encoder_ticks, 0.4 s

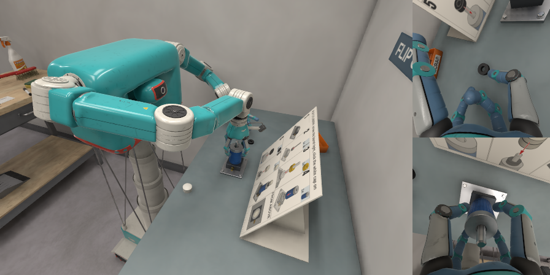R joints 85 6 -77 70 -97 84 15, 424 80 949, 1 0 -100, -42 -91 -1, 57, tips 0 -35 123, 35 0 123, 0 35 123, -36 0 124. L joints -2 61 -25 132 -154 48 -55, 400 290 909, 69 -30 -66, -38 -93 2, 36, tips 0 25 123, 98 0 106, 0 -25 123, 17 0 79. Torso joints 505. Base. Camera 611 -556 1481, -36 73 -58, 90 44 0
3021,2115,1172,2841,942,3004,2217,57,0,-35,123,35,0,123,0,35,123,-36,0,124,2030,2746,1761,3554,300,2592,1424,36,0,25,123,98,0,106,0,-25,123,17,0,79,505,0,0,2048

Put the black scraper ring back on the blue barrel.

3035,2119,1151,2842,965,2985,1629,57,0,-35,123,34,0,123,0,35,123,-36,0,123,2030,2747,1761,3554,300,2592,1424,37,0,25,123,98,0,106,0,-25,123,17,0,80,505,0,0,2048
